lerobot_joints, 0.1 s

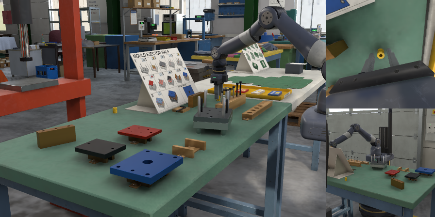R joints 17 62 52 0 65 -16, 635 -178 874, 0 0 -100, -1 -100 0, 38. Torso joints 513. Base. Camera -66 1542 1252, 50 -83 -23, -86 -51 -1
{"j1.pos": 17.1, "j2.pos": 62.2, "j3.pos": 52.3, "j4.pos": -0.2, "j5.pos": 65.5, "j6.pos": -16.4, "grip.pos": 34, "t1.pos": 513.4, "forward.pos": 0.0, "left.pos": 0.0, "turn_left.pos": 0.0}

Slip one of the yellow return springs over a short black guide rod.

{"j1.pos": 17.1, "j2.pos": 62.4, "j3.pos": 51.9, "j4.pos": -0.2, "j5.pos": 65.8, "j6.pos": -16.4, "grip.pos": 10, "t1.pos": 513.4, "forward.pos": 0.0, "left.pos": -0.1, "turn_left.pos": 0.0}
